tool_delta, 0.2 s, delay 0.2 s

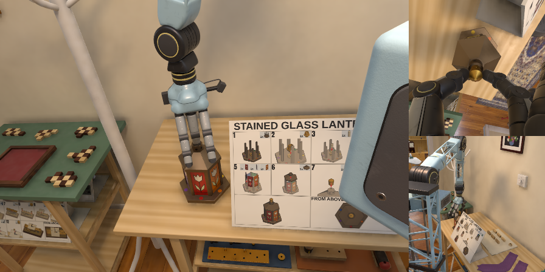R -87 465 628, 0 100 0, 15 0 -99, 21, tips 0 -25 175, 30 116 164, 0 19 178, -30 113 167. Camera 680, -8 60 80, 99 13 0

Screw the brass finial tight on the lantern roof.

R500500500501500598485t500509497i500488508m500487495r500496503
